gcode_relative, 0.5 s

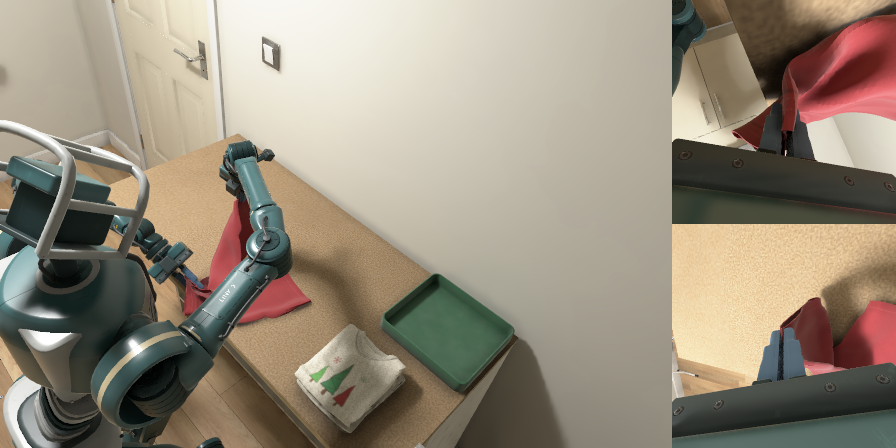R 523 174 209, 20 33 -92, 25 -93 -27, 3. L 315 100 51, 25 -81 -54, 84 -10 53, 7. Base. Camera -94 -702 1097, 56 48 -67, 71 -70 9

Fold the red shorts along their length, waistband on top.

T1 G91 G1 X12.7 Y-38.3 Z-0.5 A-2.5 B2.2 C-5.5 S0.1
T2 G91 G1 X0.0 Y0.0 Z0.0 A0.0 B0.0 C0.0 S6.6
